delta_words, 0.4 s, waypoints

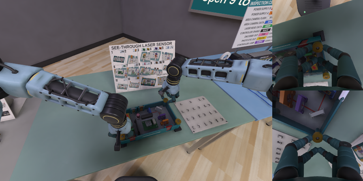R 182 479 388, 6 100 6, -68 0 74, 21, tips 18 -19 130, 19 19 130, -19 7 127, -19 -5 127. L -61 480 189, 0 100 8, -100 0 -1, 21, tips 18 19 130, 19 -19 131, -19 -6 127, -19 6 127. Base. Head 0 47. Camera 550, 0 73 68, 100 0 0

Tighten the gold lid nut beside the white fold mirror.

R right 4 near 17 cw 58 close 15t500515495i500479492m500491495r500509496 L right 15 near 8 cw 58 close 15t500486495i500523490m500509495r500492496 B500500500 E500500
